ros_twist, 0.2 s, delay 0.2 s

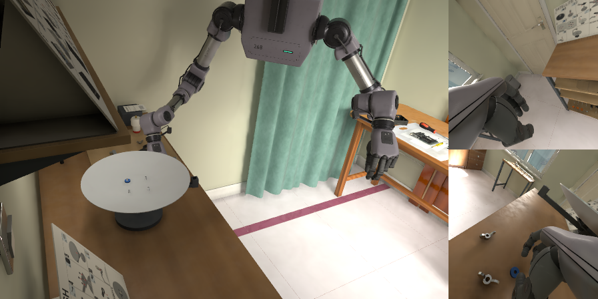R 380 -344 25, 0 0 -100, 70 72 0, 17, tips 16 24 108, 23 69 109, 5 43 74, -11 40 66, -27 38 59. L 461 419 307, 0 0 -100, -98 -20 0, 23, tips 15 -28 124, 22 -66 125, 5 -66 125, -11 -40 66, -27 -38 60. Base. Camera 1451 218 857, -83 -23 -50, -32 94 9

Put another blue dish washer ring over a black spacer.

right_twist: {linear: {x: 0.000, y: 0.000, z: 0.000}, angular: {x: 0.00, y: 0.00, z: 0.00}}
right_gripper: {position: 0.017}
right_thumb: {thumb_x: 0.000, thumb_y: 0.000, thumb_z: 0.000}
right_index: {index_x: 0.000, index_y: 0.000, index_z: 0.000}
right_middle: {middle_x: 0.000, middle_y: 0.000, middle_z: 0.000}
right_ring: {ring_x: 0.000, ring_y: 0.000, ring_z: 0.000}
right_little: {little_x: 0.000, little_y: 0.000, little_z: 0.000}
left_twist: {linear: {x: 0.000, y: 0.000, z: 0.000}, angular: {x: 0.00, y: 0.00, z: 0.00}}
left_gripper: {position: 0.023}
left_thumb: {thumb_x: 0.000, thumb_y: 0.000, thumb_z: 0.000}
left_index: {index_x: 0.000, index_y: 0.000, index_z: 0.000}
left_middle: {middle_x: 0.000, middle_y: 0.000, middle_z: 0.000}
left_ring: {ring_x: 0.000, ring_y: 0.000, ring_z: 0.000}
left_little: {little_x: 0.000, little_y: 0.000, little_z: 0.000}
cmd_vel: {linear: {x: 0.000, y: 0.000}, angular: {z: 0.00}}
